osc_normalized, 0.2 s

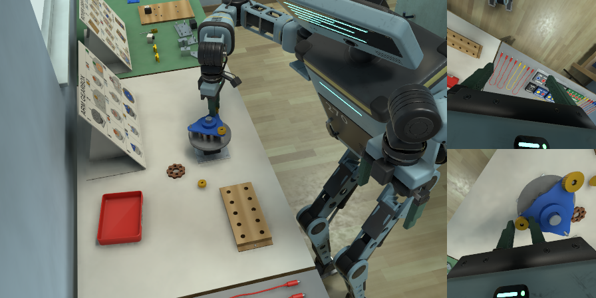R 359 -353 952, 0 0 -100, 72 69 0, 30. L 366 361 1221, 0 0 -100, 0 100 0, 110. Base. Camera 885 712 1894, -33 -64 -69, -87 49 -4

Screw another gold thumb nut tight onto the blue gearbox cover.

[0.000, 0.000, 0.000, 0.000, 0.000, 0.000, 0.96, 0.000, 0.000, 0.000, 0.000, 0.000, 0.000, -1.00, 0.000, 0.000, 0.000]
